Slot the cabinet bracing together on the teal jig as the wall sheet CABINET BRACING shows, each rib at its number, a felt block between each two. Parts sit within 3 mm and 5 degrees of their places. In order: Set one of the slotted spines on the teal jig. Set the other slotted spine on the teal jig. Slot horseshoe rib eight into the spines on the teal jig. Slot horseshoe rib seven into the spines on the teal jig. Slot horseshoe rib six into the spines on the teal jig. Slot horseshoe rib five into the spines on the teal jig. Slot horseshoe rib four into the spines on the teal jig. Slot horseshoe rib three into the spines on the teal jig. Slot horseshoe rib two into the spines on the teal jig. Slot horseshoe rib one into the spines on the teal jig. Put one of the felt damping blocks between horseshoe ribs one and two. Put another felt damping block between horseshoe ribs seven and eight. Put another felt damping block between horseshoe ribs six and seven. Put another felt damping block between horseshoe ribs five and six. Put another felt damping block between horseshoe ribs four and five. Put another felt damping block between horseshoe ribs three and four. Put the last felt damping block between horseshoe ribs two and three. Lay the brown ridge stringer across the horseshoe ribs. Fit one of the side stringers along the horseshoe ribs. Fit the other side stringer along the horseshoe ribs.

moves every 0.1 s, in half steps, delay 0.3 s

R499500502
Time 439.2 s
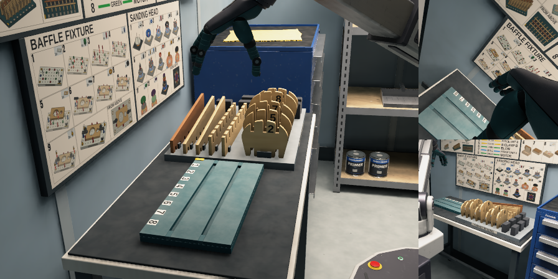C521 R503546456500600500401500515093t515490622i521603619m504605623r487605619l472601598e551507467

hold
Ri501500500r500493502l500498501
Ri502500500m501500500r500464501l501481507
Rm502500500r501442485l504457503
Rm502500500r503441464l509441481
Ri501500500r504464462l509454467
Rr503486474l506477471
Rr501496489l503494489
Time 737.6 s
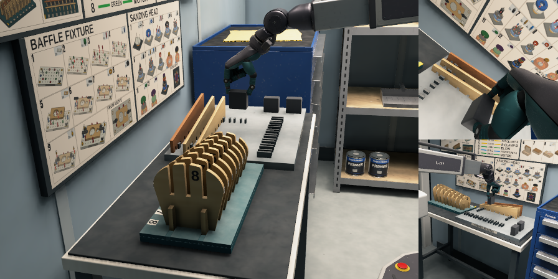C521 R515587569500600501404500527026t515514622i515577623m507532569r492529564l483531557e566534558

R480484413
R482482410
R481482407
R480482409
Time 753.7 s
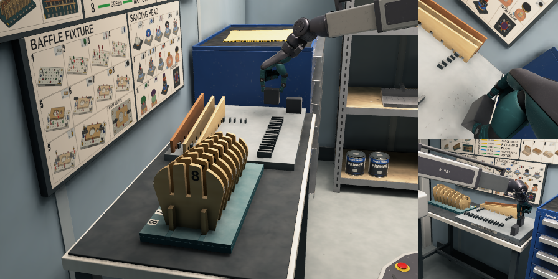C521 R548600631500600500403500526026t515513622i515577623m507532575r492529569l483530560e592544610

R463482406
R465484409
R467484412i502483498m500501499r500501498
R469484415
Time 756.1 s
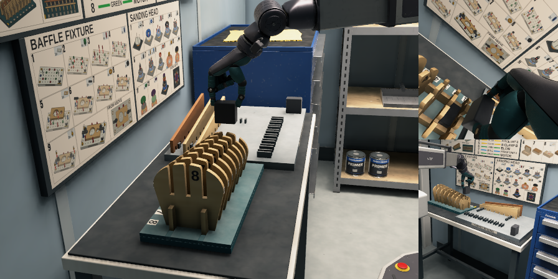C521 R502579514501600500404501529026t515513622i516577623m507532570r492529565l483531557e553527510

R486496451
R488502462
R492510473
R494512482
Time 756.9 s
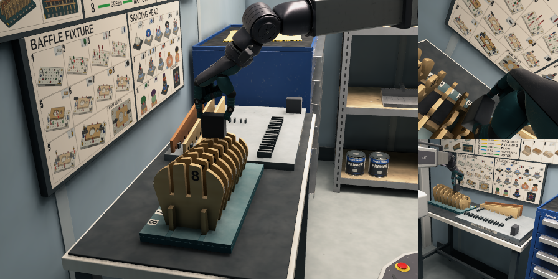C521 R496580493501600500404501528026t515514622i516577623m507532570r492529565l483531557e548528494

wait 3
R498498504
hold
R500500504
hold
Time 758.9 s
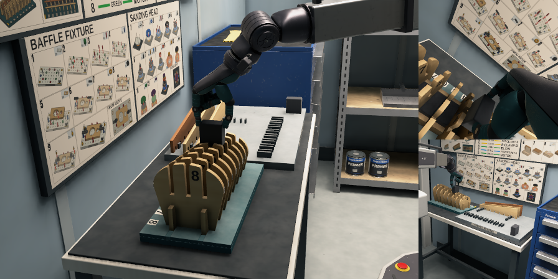C521 R495584491500600499404501528026t516513622i515577623m507532570r492529564l483531557e547531493

hold
R499506502
R500512500
R500520500
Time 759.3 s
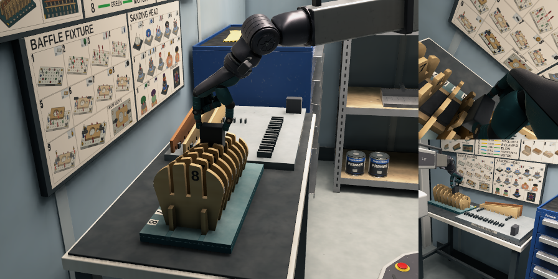C521 R495585491500600499404501528026t516513622i515577623m507532570r492529564l483531557e547532493

R501526503t500515497
R499534502
R499540502
R498538504
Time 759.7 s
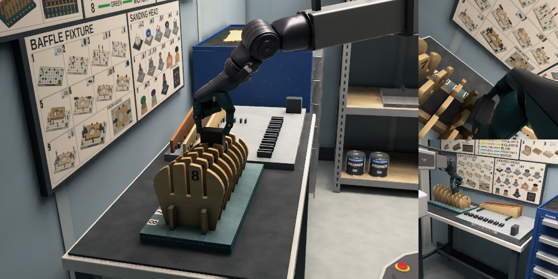C521 R495589491500600499404501528026t516513622i515577623m507532570r492529564l483531557e547536493

R500536506
R500532506
R499524502
R500518500
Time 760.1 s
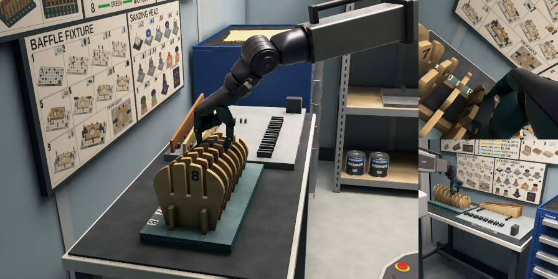C521 R495598491501600499404501528026t516514622i515577623m507532570r492529564l483531557e547543493

R502512501
R501506503t499515497
hold
hold
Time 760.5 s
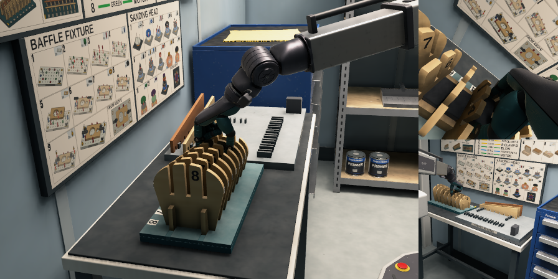C521 R495602491501600499404501528026t516514622i515577623m507532570r492529564l483531557e547547493

Rt500511498i502487499
Rt500504500i500496500r500500499
Rt501500500i499500500r500500501
Rt501499500i499500500r499500500
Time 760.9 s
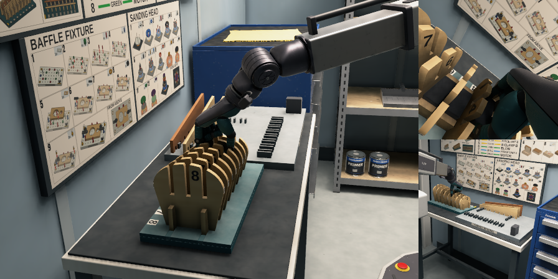C521 R496603491501600499404501528026t514514622i515577623m507532570r492529564l483531557e547547493

Rt500499500i501500500r500500499
Rt500499500i501500500r500500499
Rt500497500i501502500
Rt500493499i500508499m500501505r500500503l500500504
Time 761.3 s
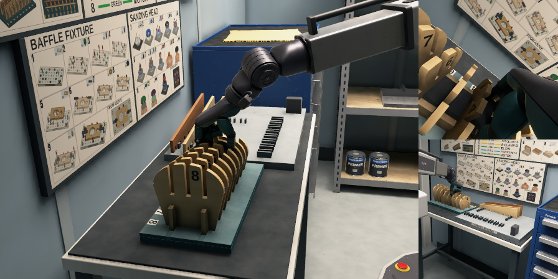C521 R496603491501600499404501528029t515512622i515579623m507532570r492529565l483531557e547547493

Rt500493499i500509499m500502509r500501506l499500505
Rt500497500m500502509l500500506
Rm500502508l500501508
Rt500502500m500502507r499502507l500501508
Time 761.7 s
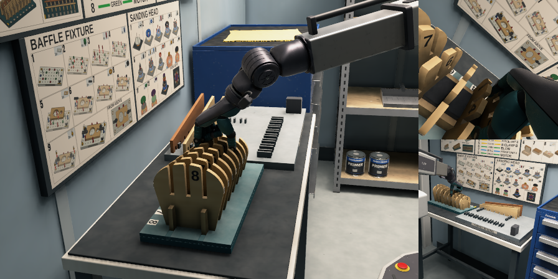C521 R496603491501600499404501528039t515506622i515586622m507533575r492529568l482531560e547547493

Rm500502506r499501503l500500505
Rr499501503l500501504
Rr500501502
hold
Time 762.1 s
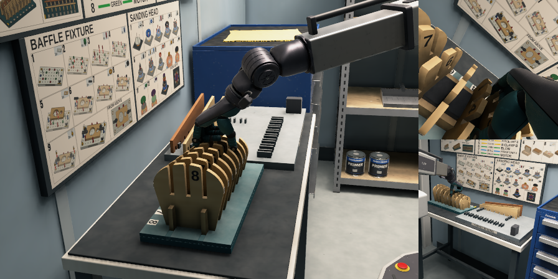C521 R496603491501600499404501528041t515506622i515588622m507536585r491531576l482531568e547547493

Rr500500501
Rm500500501
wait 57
R499488502
R499476502
R499460502
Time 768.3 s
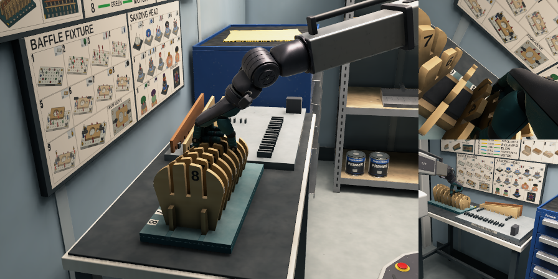C521 R496603491501600499404501528041t515507622i515588622m507536587r491531578l482532570e547547493

R500448504
R507444520
R513452540
R518476564
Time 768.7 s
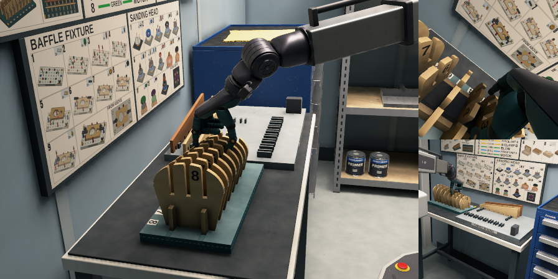C521 R495594491500600499404501528041t515507622i515589622m507536587r491531578l482532570e547540493

R523500584
R530512593
R537516598
R535514597
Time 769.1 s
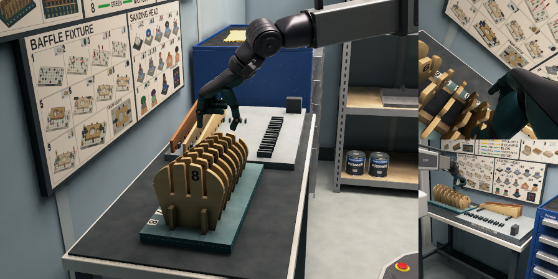C521 R500588504500600499404501528041t515507622i515589622m507536587r491531578l482532570e552535505

R534512599
R539510592
R546506587
R550504586
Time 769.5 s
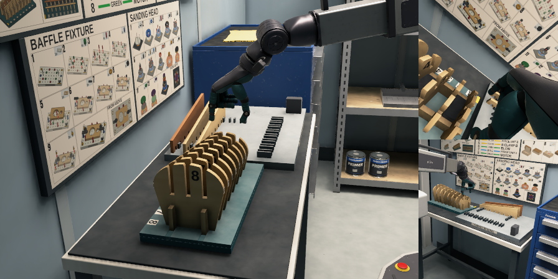C521 R507591526500600499404501528041t515507622i515589622m507536587r491531578l482532570e560537523

R548504587
R543504588
R542504585502498501500
R548506587
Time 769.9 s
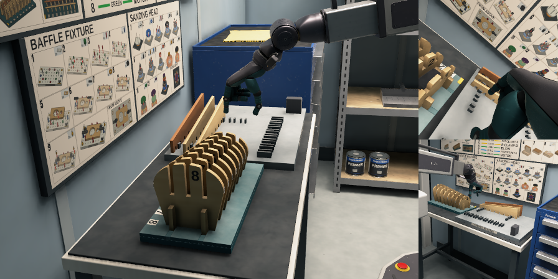C521 R518593545500600499404500528041t515507622i515589622m507536587r491531578l482532570e570538539

R550506588501500498500
R550506588
R550508586
R549506584
